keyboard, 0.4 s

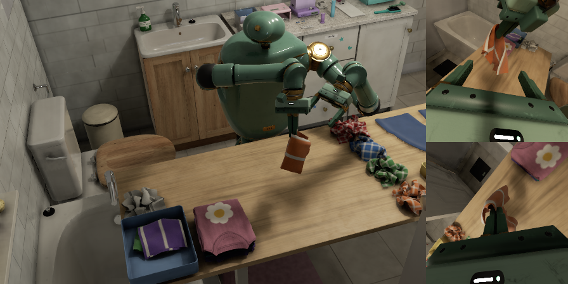R 209 922 1198, -2 90 -44, -94 14 32, 2. L 312 920 1286, -68 49 -55, -63 0 77, 100. Base. Camera 1243, -4 62 79, 100 7 0

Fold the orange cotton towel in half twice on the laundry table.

R> d1 z2 L> a9 f9 s28 i2 e6 l3
